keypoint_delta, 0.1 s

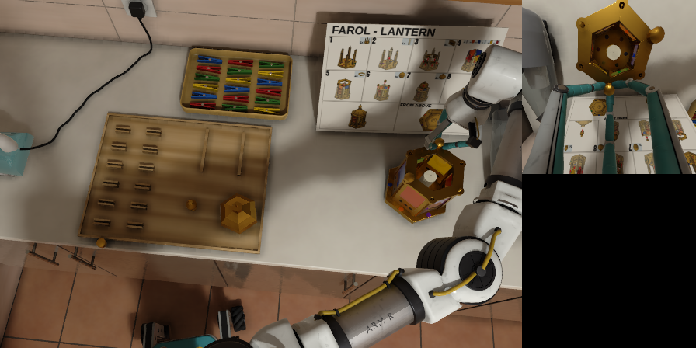R 413 979 456, 0 100 0, -83 0 56, 14, tips 0 -14 198, 13 6 199, -10 8 199. Base. Camera 2041, 0 93 36, 100 0 0

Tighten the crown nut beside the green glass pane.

R500499500527500473472499527t501533485i449482471m538467473 B500500500
